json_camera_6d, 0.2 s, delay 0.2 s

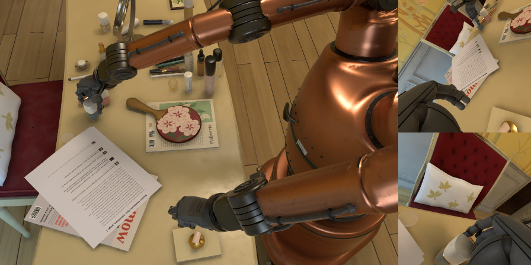R -298 -74 1032, -11 70 71, -84 -45 31, 32, tips 13 8 105, 13 70 105, 5 37 63, -8 34 56. L -6 179 760, 0 57 82, 93 29 -21, 51, tips 12 -8 105, 20 -71 105, 5 -71 105, -9 -34 55. Camera 1619, 0 -57 -82
{"right": {"position": [-0.298, -0.074, 1.032], "rotation": [-0.531, 0.561, -0.636, -0.840, -0.445, 0.309], "gripper": 0.032, "thumb": [0.013, 0.008, 0.105], "index": [0.013, 0.070, 0.105], "middle": [0.005, 0.037, 0.063], "ring": [-0.008, 0.034, 0.056]}, "left": {"position": [-0.006, 0.179, 0.760], "rotation": [0.357, -0.771, 0.528, 0.934, 0.292, -0.205], "gripper": 0.051, "thumb": [0.012, -0.008, 0.105], "index": [0.020, -0.071, 0.105], "middle": [0.005, -0.071, 0.105], "ring": [-0.009, -0.034, 0.055]}}

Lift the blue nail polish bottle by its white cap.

{"right": {"position": [-0.298, -0.075, 1.032], "rotation": [-0.532, 0.560, -0.635, -0.840, -0.446, 0.310], "gripper": 0.022, "thumb": [0.013, 0.015, 0.105], "index": [0.013, 0.061, 0.105], "middle": [0.005, 0.037, 0.062], "ring": [-0.009, 0.034, 0.055]}, "left": {"position": [-0.006, 0.179, 0.760], "rotation": [0.357, -0.771, 0.528, 0.934, 0.292, -0.205], "gripper": 0.060, "thumb": [0.012, -0.003, 0.105], "index": [0.020, -0.076, 0.105], "middle": [0.005, -0.076, 0.105], "ring": [-0.009, -0.034, 0.055]}}
